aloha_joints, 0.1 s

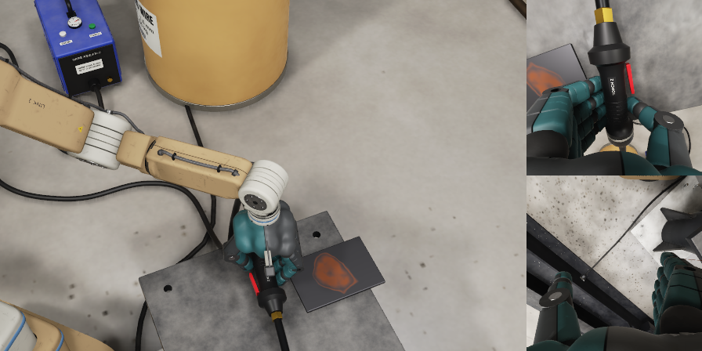R joints 50 13 56 15 -101 -83, 662 -241 696, 0 0 -100, 0 100 0, 156, tips 0 -96 181, 43 93 184, 14 93 184, -14 93 184, -43 93 184. L joints 23 28 79 27 -97 30, 526 409 607, 1 1 -100, -88 -48 -1, 35, tips 0 34 180, 43 -27 184, 14 -27 184, -14 -27 184, -43 -27 184. Torso joints 399. Camera 790 -271 1923, -21 54 -81, 93 38 1
[0.395, 0.495, 1.370, 0.478, -1.697, 0.523, 0.23, 0.000, 0.034, 0.180, 0.043, -0.027, 0.184, 0.014, -0.027, 0.184, -0.014, -0.027, 0.184, -0.043, -0.027, 0.184, 0.876, 0.228, 0.980, 0.253, -1.769, -1.447, 1.00, 0.000, -0.096, 0.181, 0.043, 0.093, 0.184, 0.014, 0.093, 0.184, -0.014, 0.093, 0.184, -0.043, 0.093, 0.184, 0.399]

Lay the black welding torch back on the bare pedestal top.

[0.399, 0.487, 1.348, 0.474, -1.685, 0.514, 0.13, 0.000, 0.003, 0.168, 0.043, -0.013, 0.180, 0.014, -0.013, 0.180, -0.014, -0.013, 0.180, -0.043, -0.013, 0.180, 0.874, 0.228, 0.982, 0.253, -1.768, -1.447, 1.00, 0.000, -0.096, 0.181, 0.043, 0.093, 0.184, 0.014, 0.093, 0.184, -0.014, 0.093, 0.184, -0.043, 0.093, 0.184, 0.400]
